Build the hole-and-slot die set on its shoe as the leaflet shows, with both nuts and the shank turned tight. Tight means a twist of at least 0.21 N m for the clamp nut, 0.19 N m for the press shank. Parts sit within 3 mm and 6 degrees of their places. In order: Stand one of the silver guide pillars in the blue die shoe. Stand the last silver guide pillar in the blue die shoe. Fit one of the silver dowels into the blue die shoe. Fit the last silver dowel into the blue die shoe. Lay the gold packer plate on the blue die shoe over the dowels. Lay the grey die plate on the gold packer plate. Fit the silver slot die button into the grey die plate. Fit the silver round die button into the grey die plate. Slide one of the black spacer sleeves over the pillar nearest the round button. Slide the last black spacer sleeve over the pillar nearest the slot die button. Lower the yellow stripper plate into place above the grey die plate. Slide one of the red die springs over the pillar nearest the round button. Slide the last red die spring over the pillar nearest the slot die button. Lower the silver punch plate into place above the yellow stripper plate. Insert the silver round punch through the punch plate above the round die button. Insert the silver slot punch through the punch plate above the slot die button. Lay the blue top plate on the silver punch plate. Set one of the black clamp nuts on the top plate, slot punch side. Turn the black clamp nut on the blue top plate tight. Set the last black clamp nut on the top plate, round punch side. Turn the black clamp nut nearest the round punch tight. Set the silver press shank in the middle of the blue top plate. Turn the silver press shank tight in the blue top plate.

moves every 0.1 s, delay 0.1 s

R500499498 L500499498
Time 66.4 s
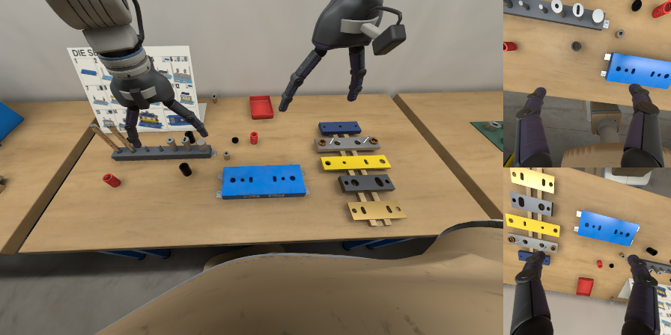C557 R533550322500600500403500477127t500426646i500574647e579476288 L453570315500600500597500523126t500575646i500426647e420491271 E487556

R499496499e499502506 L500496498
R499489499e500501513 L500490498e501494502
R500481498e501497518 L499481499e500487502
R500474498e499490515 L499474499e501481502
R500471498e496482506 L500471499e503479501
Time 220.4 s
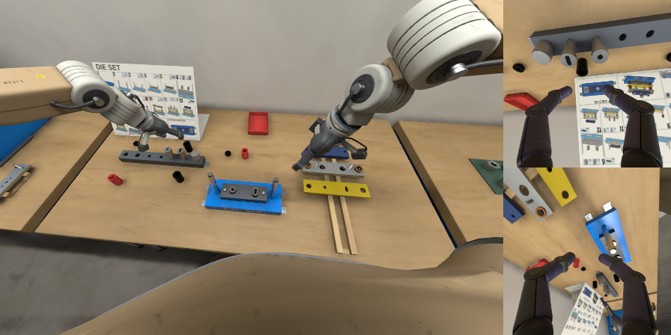C557 R537594318477596514441498419036t500473646i500526647e602514304 L425617362505588547401499514047t500532646i500469647e395530284 E491556

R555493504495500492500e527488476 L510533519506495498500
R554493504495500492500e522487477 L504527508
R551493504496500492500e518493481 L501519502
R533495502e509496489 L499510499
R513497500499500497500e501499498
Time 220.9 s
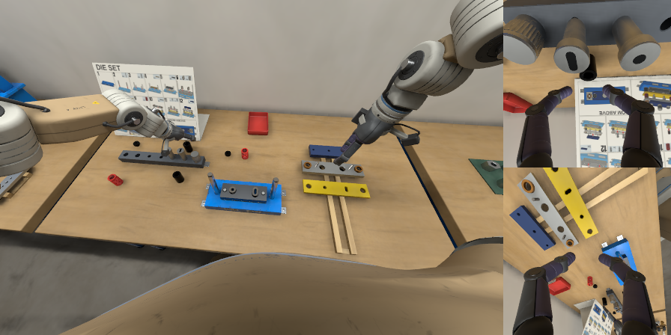C557 R564591320489599507441499419036t500473646i500526647e617511292 L429631370505585552400500509047t500532646i500469647e405543288 E491556

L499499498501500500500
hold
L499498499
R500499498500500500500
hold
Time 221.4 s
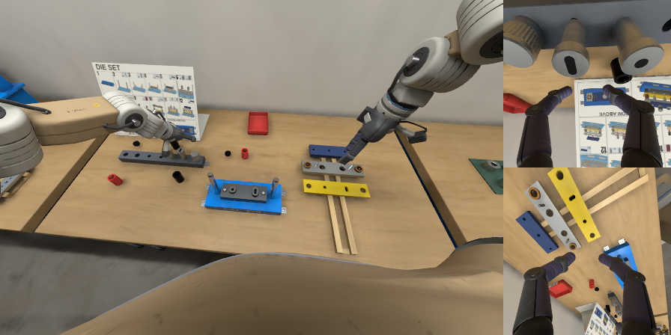C557 R565591321490599506441499419036t500473646i500526647e618510291 L428631370504585553400500509047t500532646i500469647e405544288 E491556

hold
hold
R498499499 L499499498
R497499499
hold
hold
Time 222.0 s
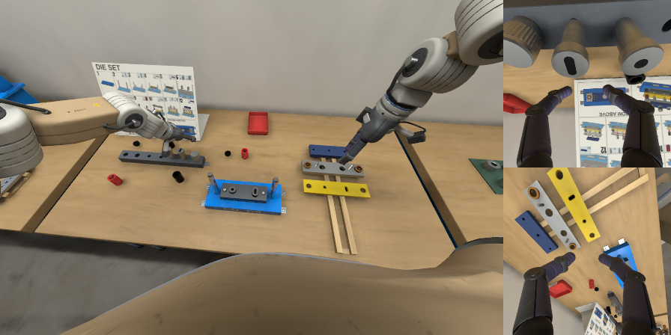C557 R565591321490599506441499419036t500473646i500526647e617510291 L428631370504585553400500509047t500532646i500469647e405544288 E491556

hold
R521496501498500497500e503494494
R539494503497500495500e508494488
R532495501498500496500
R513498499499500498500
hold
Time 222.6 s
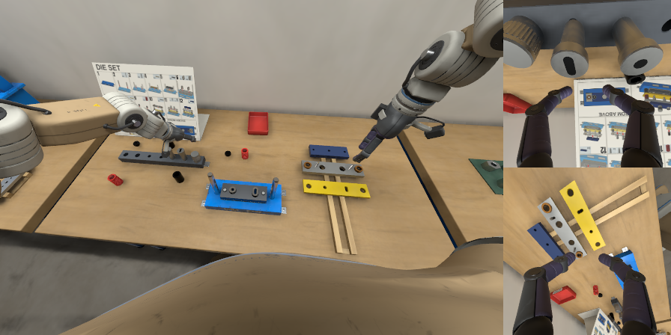C557 R576590322494600503441499419036t500473646i500526647e620509287 L428631370504585553400500509047t500532646i500469647e404544288 E491556

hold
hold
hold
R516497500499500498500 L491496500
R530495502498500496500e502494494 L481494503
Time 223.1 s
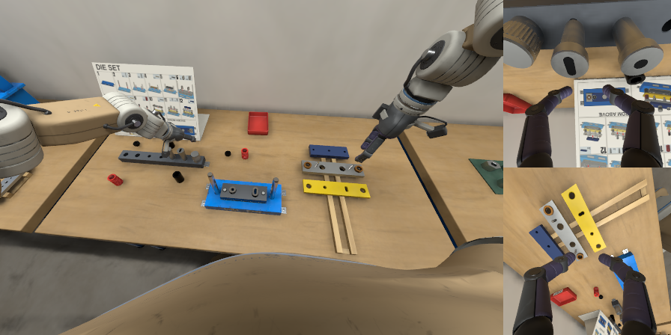C557 R576590322495600503441499419036t500473646i500526647e620509287 L428631370504585553400500509047t500532646i500469647e405544288 E491556

R527497502498500496500e500493495 L467491506
R515500500499500497500 L456489509
R505501499 L453493509
L460497508
L476504504
